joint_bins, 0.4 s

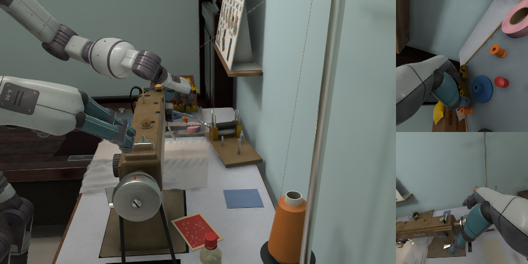R joints 11 32 32 112 71 -84 21, 552 -452 306, 12 70 -71, 98 -18 0, 119, tips 21 -14 152, 30 130 154, 6 130 155. L joints 29 42 -39 100 -5 -85 46, 628 411 30, -11 49 -86, -95 -31 -5, 30, tips 21 -24 153, 22 -93 155, 9 -54 93. Torso joints 555. Base. Camera 750 -984 547, -3 91 -41, 100 3 -2

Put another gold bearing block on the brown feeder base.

128 128 128 128 128 128 128 255 128 128 128 128 128 128 128 128 128 128 128 128 128 128 128 128 45 128 123 128 128 133 128 128 128 128 128 128 128 128
